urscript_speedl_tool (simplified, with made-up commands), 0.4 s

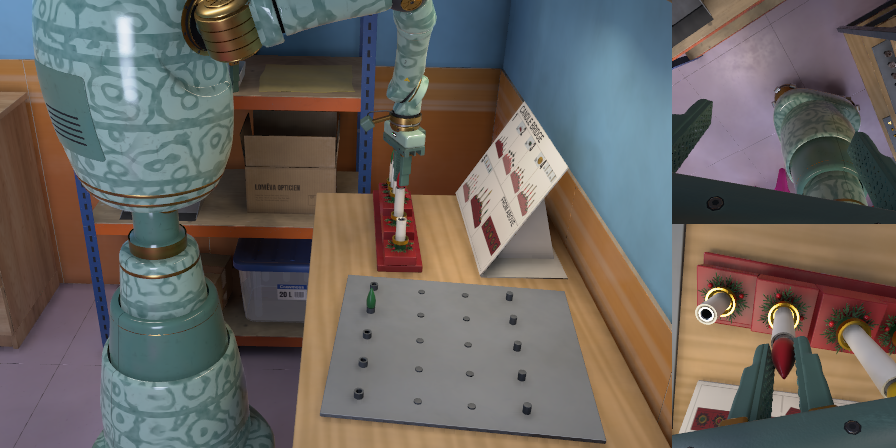R 155 673 1504, -1 100 0, -37 0 93, 18. L -297 579 1891, 0 100 0, 73 0 -69, 110. Base. Camera 849, 1 47 88, 100 -1 0

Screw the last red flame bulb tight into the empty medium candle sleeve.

right: speedl(in_tool([0.000, 0.000, 0.000, -0.02, -0.01, 2.07]), a=5)
right: rq_move(227)
left: speedl(in_tool([0.000, 0.000, 0.000, 0.00, 0.00, 0.00]), a=5)
left: rq_move(0)
set_base([0.000, 0.000, 0.000])
